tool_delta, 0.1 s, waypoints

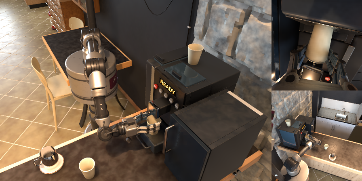R 86 840 785, 95 0 31, -31 0 95, 74. Camera 1027, 0 63 78, 100 1 0

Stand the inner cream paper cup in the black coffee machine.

R499499500501500500526
